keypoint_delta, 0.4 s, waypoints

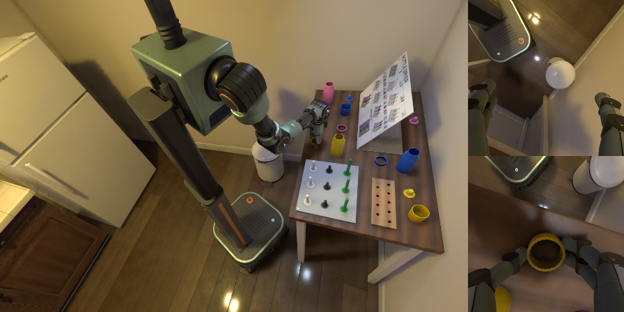R 212 976 800, -3 100 3, -2 -4 100, 42, tips 0 -31 145, 12 28 147, -12 28 146. L -195 841 1048, 0 100 -1, -22 1 98, 126, tips 0 75 145, 12 -74 147, -12 -74 147. Base. Camera 994, -18 77 61, 97 23 0

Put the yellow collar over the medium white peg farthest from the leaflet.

R500495500499499516500500486t500511498i500491498m500493498 L500500500 B500500500
